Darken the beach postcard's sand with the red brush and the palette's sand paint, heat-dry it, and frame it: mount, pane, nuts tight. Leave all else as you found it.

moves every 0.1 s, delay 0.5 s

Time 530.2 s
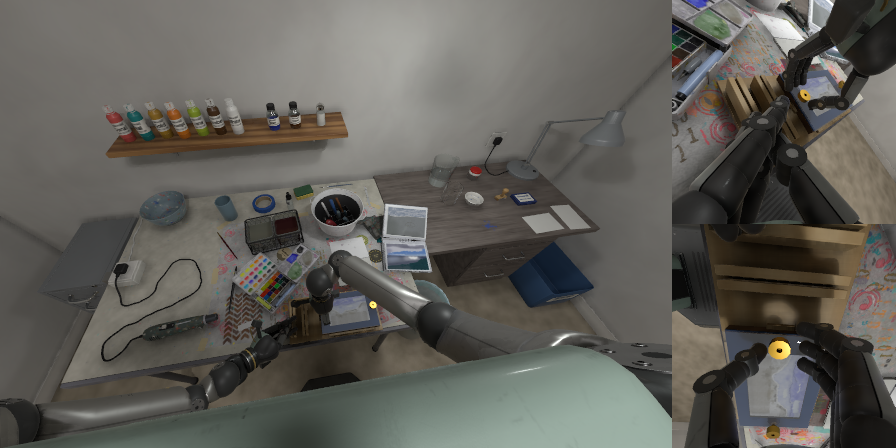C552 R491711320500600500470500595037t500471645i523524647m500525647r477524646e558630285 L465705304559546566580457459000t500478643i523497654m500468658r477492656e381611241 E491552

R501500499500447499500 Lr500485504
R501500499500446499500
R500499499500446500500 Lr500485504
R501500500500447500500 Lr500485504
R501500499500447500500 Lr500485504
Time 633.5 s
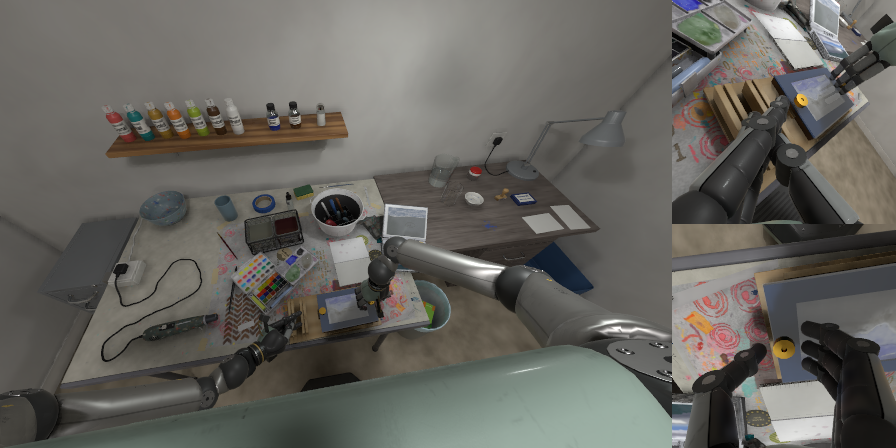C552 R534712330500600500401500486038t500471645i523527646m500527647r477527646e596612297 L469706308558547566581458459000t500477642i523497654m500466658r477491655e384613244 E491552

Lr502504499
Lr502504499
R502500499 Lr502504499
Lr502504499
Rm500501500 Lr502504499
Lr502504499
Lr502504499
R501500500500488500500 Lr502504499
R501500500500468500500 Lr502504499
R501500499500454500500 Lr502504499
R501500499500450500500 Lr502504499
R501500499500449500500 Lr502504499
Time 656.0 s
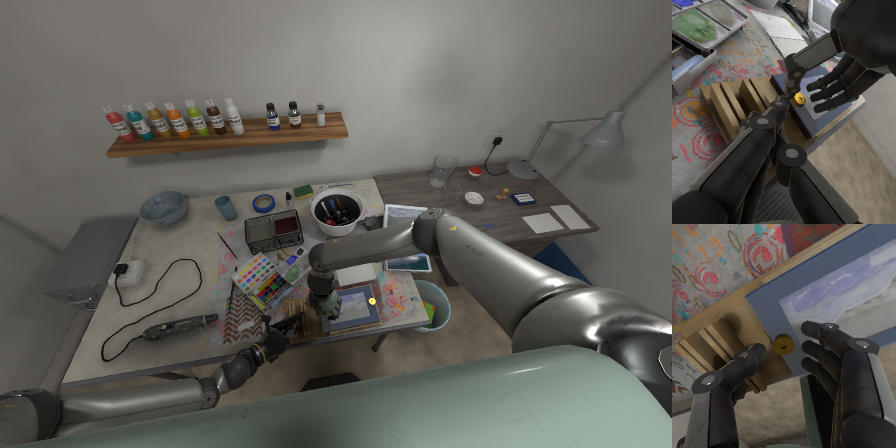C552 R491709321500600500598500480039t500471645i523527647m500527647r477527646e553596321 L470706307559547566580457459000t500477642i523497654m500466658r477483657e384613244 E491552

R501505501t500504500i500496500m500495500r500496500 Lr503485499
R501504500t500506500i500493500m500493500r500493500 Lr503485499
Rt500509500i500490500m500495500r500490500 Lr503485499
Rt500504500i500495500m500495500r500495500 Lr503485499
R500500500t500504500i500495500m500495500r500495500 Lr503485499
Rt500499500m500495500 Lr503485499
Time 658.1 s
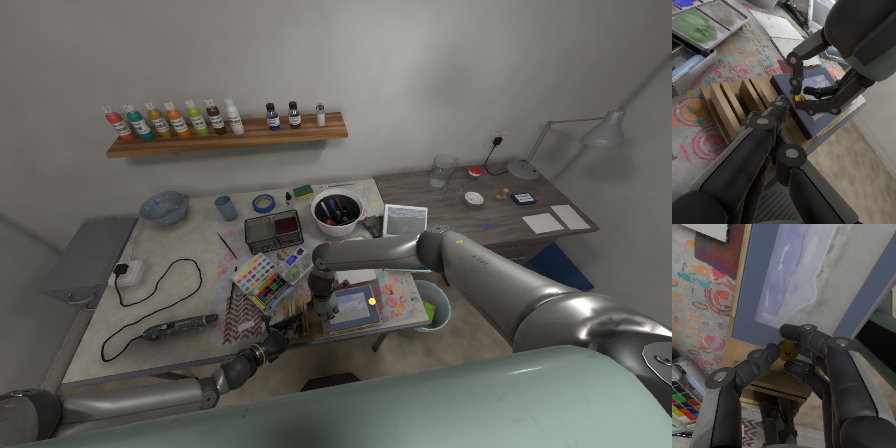C552 R492711322500600500556500417015t500487643i523506643m500520647r477506643e557604316 L470706307559547566580457459000t500477642i523497654m500466658r477483657e384613244 E491552

R501501498499532500500m500490497 Lr503485499
R501501498499535500500t500503499i500501500 Lr503485499
R501501499500535500500t500506498i500499500m500489497r500499500 Lr503485499
R501501499500536500500t500508498r500501501 Lr503485499
R500500499500528500500t500509497i500498499m500488496 Lr503485499
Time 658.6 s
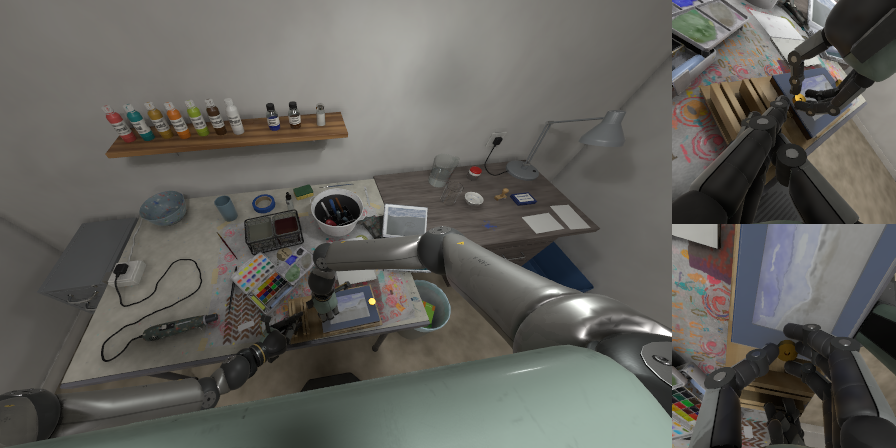C552 R492711322500600500543500410017t500485644i523510645m500520647r477507643e558605315 L470706307559547566580457459000t500477642i523497654m500466658r477483657e384613244 E491552

R499500499500515500500r500499500 Lr503485499
R499500500t500507498i500499500m500491497 Lr503485499
Rt500505499i500500501m500492498 Lr503485499
Rt500504499i500501501 Lr503485499
Rt500502499m500496499r500499500 Lr503485499
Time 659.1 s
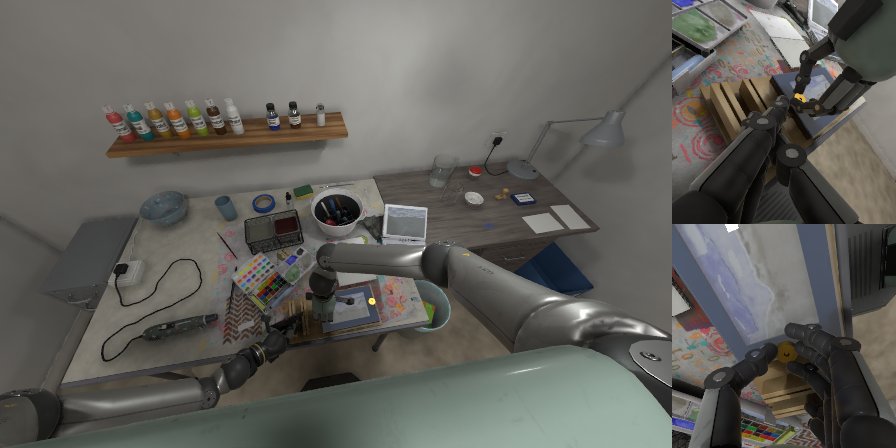C552 R492712321500600500484500401016t500485644i523509645m500519647r477509644e560611310 L470706307559547566580457459000t500477642i523497654m500466658r477483657e384613244 E491552

R501499500t500500499i500500499m500499500r500501500 Lr503485499
Rm500501500 Lr503485499
Rt500499500i500501500r500501500 Lr503485499
R501495500t500499500i500502500m500501499r500501500 Lr503485499
R501487500i500502500r500502500 Lr503485499
R502479499501500500500t500497500i500503500m500502500r500503500 L497500501r503485499
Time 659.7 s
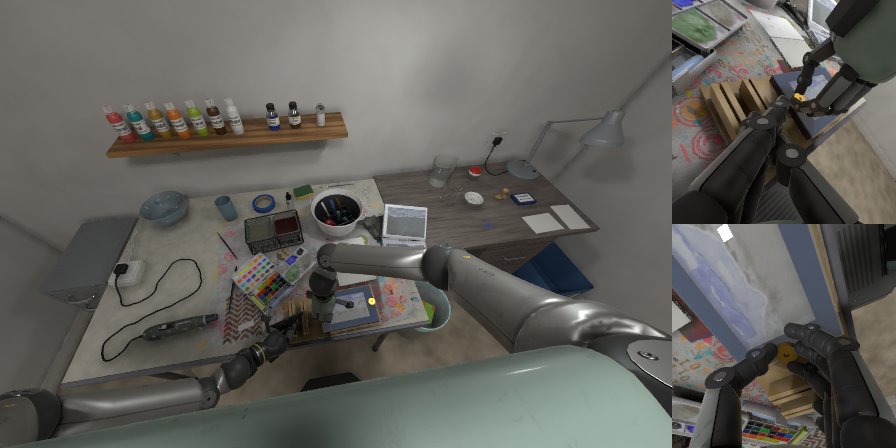C552 R493712321500600500481500402017t500484644i523509645m500519647r477510645e560611310 L470706307559547566580457459000t500477642i523497654m500466658r477483657e384613244 E491552

R504472498502500501500t500493500i500509501m500506500r500509501 L496495501r503485499
R512467495504500503500t500496500m500503500r500507501 L494488500r503485499
R522468490507500505500t500494500i500510501m500505500r500509501 L494481499r503487499
R530469485510500508500i500506501m500502500 L492474497r502495499
R534469482511500509500t500494501i500507501m500505500r500507501 L486467493r501507499
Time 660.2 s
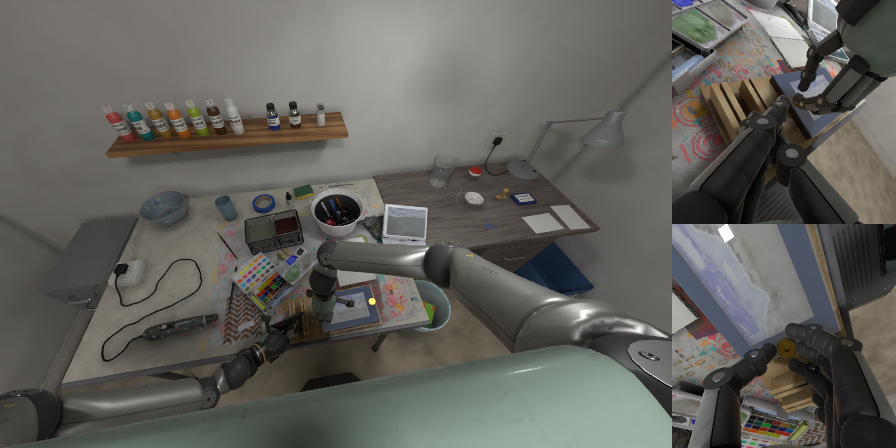C552 R493707321500600500480500402021t500482644i523511644m500521646r477512645e562610311 L470706307559547566580457459000t500477642i523497654m500466658r477482657e384613244 E491552

R536469482511500509500m500503500 L481463490r500511499e474469491
R535469483512500509500t500494500i500507500m500506500r500507500 L478461490r500508499e475466490
R533471484511500509500t500496500i500504500m500503500r500504500 L478463491
R530473485510500509500t500494500i500506500m500506500r500506500 L480465491
R528476485510500508500t500498500i500502500m500502500r500502500e559478456 L483468491
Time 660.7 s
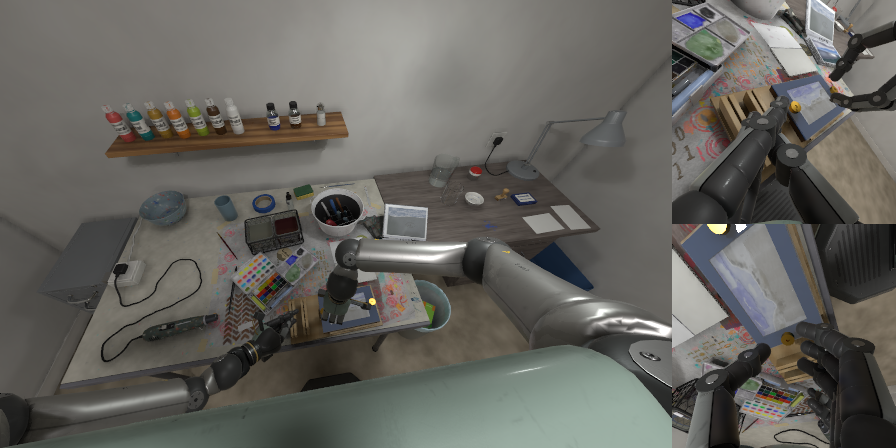C552 R505689316489598515480512403034t500475644i523523646m500527646r477523646e586606309 L465694306558547566581458459000t500477642i523497654m500466658r477479658e376605240 E491552

R525478488509500506500t500495500i500504500m500505500r500504500e551478456 L485472492
R521482491507500505500t500493500i500507500m500507500r500507500 L488478494
R512489496t500490500i500510500m500510500r500510500 L493488497
R504496500502500502500t500490500i500510500m500510500r500510500
R500500501501500501500t500492500m500506500 L499500500
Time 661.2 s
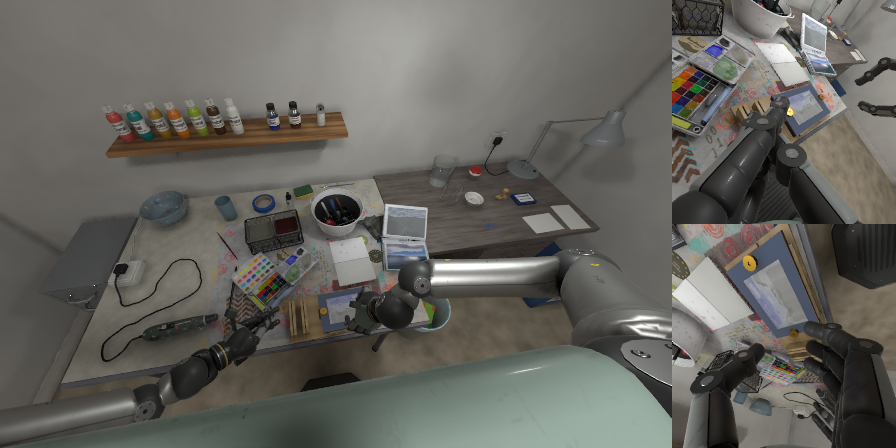C552 R521674308474590534477528407047t500468645i523530646m500533646r477530646e618596293 L454675301558547566581458459000t500477642i523497654m500466658r477490656e364587233 E491552

R500500500m500502500
Rm500499500
hold
L500499498
R500499498m500499500 L498500498
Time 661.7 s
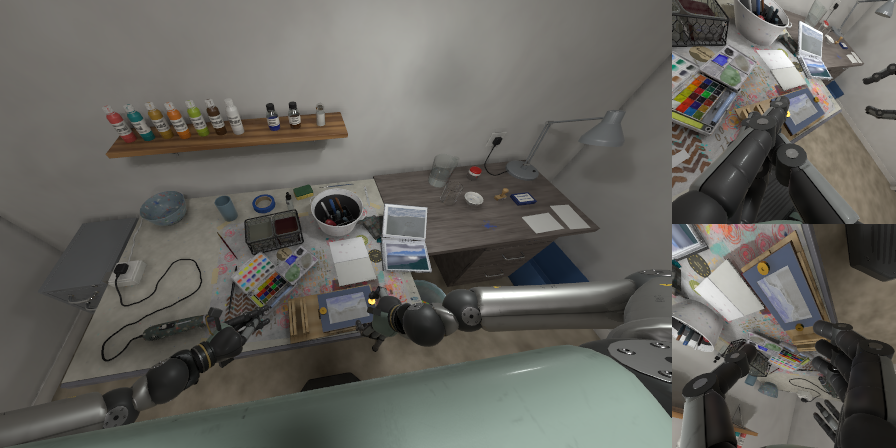C552 R526670307469587539475533409069t500458645i523541646m500544647r477541646e629590283 L451669300559547566581458459000t500477642i523497654m500466658r477490656e361581230 E491552

hold
hold
hold
hold
hold
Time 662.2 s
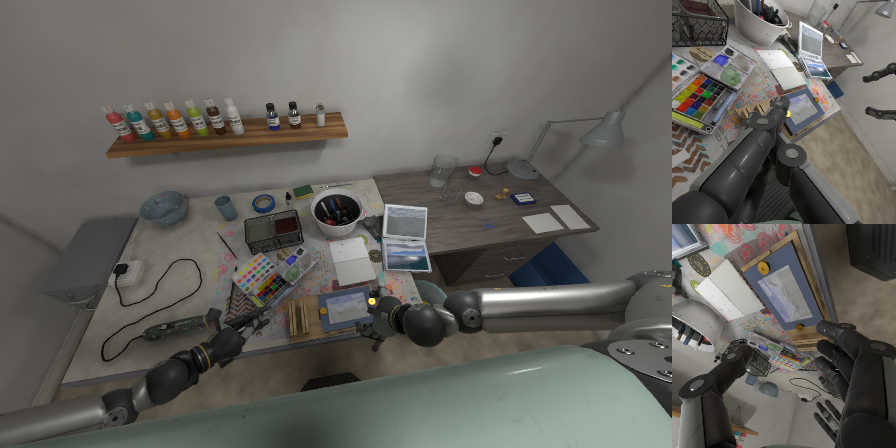C552 R526669307469587540475533409070t500456645i523542646m500544647r477542646e629590283 L450669300559547566581458459000t500477642i523497654m500466658r477490656e361581230 E491552

hold
hold
hold
hold
hold
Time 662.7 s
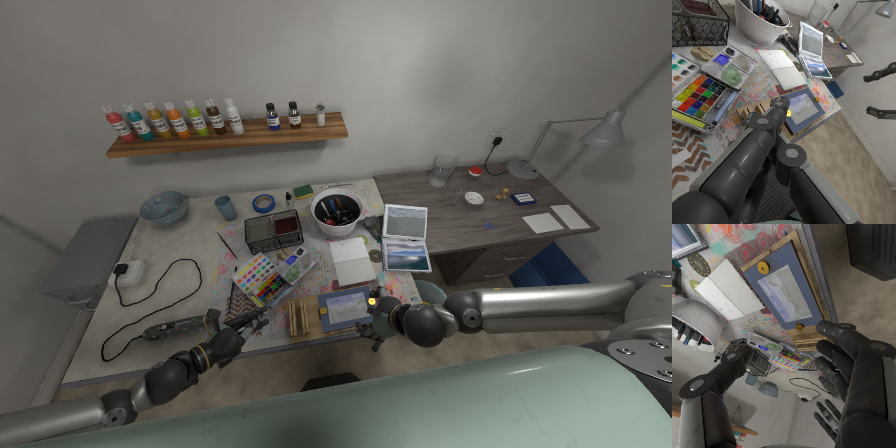C552 R526669306469587539475533409070t500455645i523542646m500543647r477542646e629590283 L450669299558547566581458459000t500477642i523497654m500466658r477490656e361580229 E491552

hold
hold
hold
hold
hold
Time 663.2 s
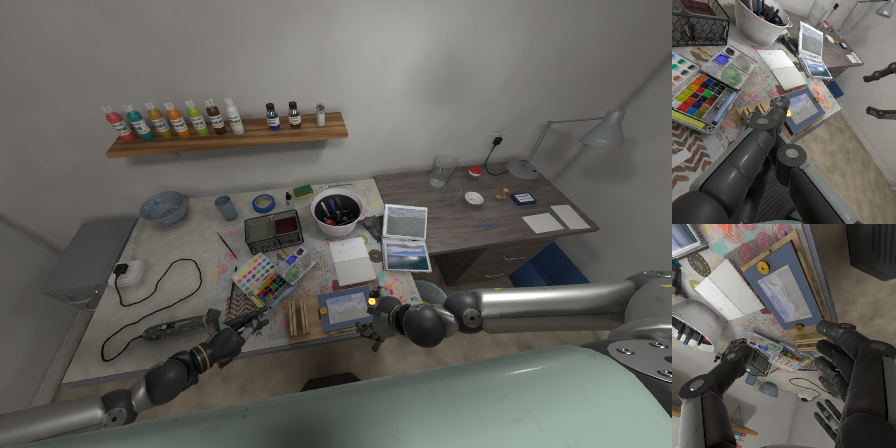C552 R526669306469587539475533409070t500455645i523542646m500543647r477542646e629590283 L450669299559547566581458459000t500477642i523497654m500466658r477490656e361580229 E491552

done
